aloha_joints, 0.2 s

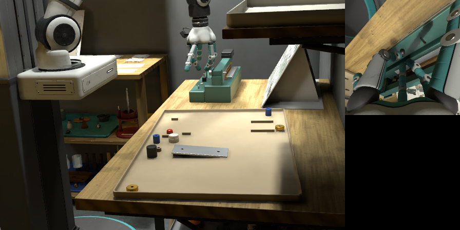R joints -45 26 103 -2 49 47, 442 374 96, 3 0 -100, 100 -1 3, 17, tips 0 -16 147, 112 -37 129, 10 13 147, -10 13 147, -112 -36 129. Torso joints 563. Base. Camera 762 -1355 438, -24 93 -29, 97 23 -6
[-0.785, 0.462, 1.806, -0.032, 0.854, 0.813, 0.11, 0.000, -0.016, 0.147, 0.112, -0.037, 0.129, 0.010, 0.013, 0.147, -0.010, 0.013, 0.147, -0.112, -0.036, 0.129, 0.563, 0.000, 0.000, 0.000]

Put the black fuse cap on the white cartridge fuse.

[-0.784, 0.453, 1.808, -0.032, 0.861, 0.812, 0.11, 0.000, -0.018, 0.147, 0.112, -0.037, 0.130, 0.011, 0.015, 0.147, -0.011, 0.014, 0.147, -0.112, -0.036, 0.129, 0.563, 0.000, 0.000, 0.000]
